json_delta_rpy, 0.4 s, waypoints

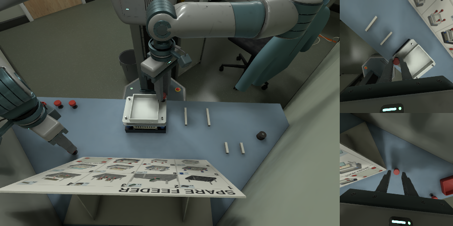R 707 -201 63, 0 0 -100, -50 -87 0, 39. L 526 101 113, 1 0 -100, 79 -61 0, 24. Base. Camera 921 121 578, -56 1 -83, -1 100 2

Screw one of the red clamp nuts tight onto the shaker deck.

{"right": {"position": {"x": 0.0, "y": -0.2, "z": -0.1}}, "left": {"position": {"x": -0.3, "y": 0.2, "z": 0.1}, "rotation": {"roll": -0.1, "pitch": 0.0, "yaw": -60.9}, "grip": 0.00}}
